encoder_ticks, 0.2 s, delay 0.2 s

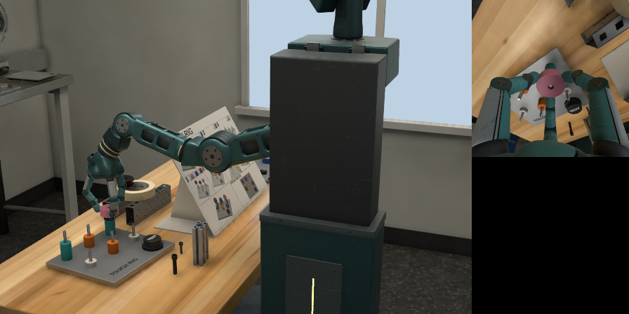R joints -89 63 44 14 -69 159, 71 647 95, 0 0 -100, 32 -95 0, 44, tips 0 -29 152, 26 15 152, -26 15 152. Torso joints 576. Base. Camera -1338 -331 780, 87 37 -31, 39 -92 -1
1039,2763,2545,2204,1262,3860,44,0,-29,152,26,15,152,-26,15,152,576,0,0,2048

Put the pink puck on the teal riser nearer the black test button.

1039,2757,2524,2207,1288,3853,47,0,-31,153,28,17,153,-28,17,153,576,0,0,2048
